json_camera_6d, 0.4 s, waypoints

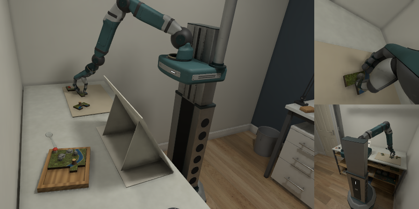R -479 -91 1392, -10 90 42, -97 -17 15, 28, tips 15 25 124, 21 68 125, 4 68 125. Base. Camera 584, 10 -90 -42
{"arm": {"position": [-0.479, -0.091, 1.392], "rotation": [-0.204, 0.393, -0.897, -0.974, -0.172, 0.146], "gripper": 0.028, "thumb": [0.015, 0.025, 0.124], "index": [0.021, 0.068, 0.125], "middle": [0.004, 0.068, 0.125]}, "base": [0.000, 0.000, 0.000]}

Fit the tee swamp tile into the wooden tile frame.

{"arm": {"position": [-0.480, -0.084, 1.396], "rotation": [-0.204, 0.393, -0.896, -0.974, -0.174, 0.146], "gripper": 0.029, "thumb": [0.015, 0.024, 0.124], "index": [0.021, 0.069, 0.125], "middle": [0.004, 0.068, 0.125]}, "base": [0.000, 0.000, 0.000]}
